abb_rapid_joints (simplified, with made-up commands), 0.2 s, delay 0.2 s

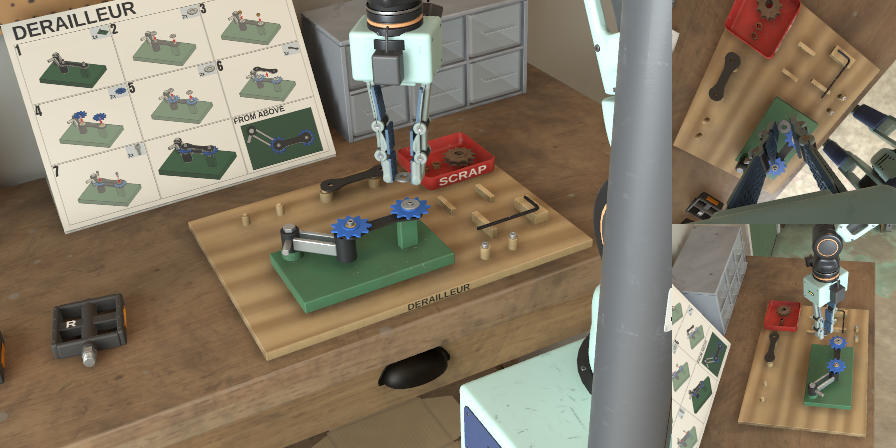R joints 4 20 9 109 -4 51 47, 478 25 1001, 0 0 -100, -66 -76 0, 22. Torso joints 375. Base. Camera -425 452 1555, 79 -29 -53, -40 -91 -9
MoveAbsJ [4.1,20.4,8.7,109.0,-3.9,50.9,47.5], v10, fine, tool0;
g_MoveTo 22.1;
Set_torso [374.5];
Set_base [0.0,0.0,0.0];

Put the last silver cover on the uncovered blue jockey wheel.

MoveAbsJ [-10.3,17.3,3.4,113.4,-1.2,49.4,94.1], v300, fine, tool0;
g_MoveTo 16.4;
Set_base [0.0,-0.1,0.0];
